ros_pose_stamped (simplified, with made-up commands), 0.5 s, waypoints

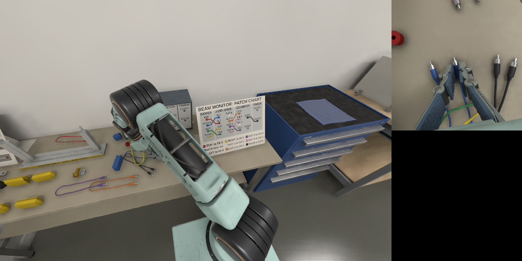R 495 216 23, -11 -35 -93, -96 29 0, 10. Base. Head -14 46. Camera -2 115 707, 68 -17 -72, -25 -97 0
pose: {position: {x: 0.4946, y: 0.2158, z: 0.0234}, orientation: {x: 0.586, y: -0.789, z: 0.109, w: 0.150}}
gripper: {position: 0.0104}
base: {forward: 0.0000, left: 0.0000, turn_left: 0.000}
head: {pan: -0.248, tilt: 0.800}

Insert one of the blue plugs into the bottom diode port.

pose: {position: {x: 0.4700, y: 0.1024, z: 0.1587}, orientation: {x: 0.590, y: -0.786, z: 0.108, w: 0.150}}
gripper: {position: 0.0000}
base: {forward: -0.0001, left: 0.0000, turn_left: 0.000}
head: {pan: -0.248, tilt: 0.799}
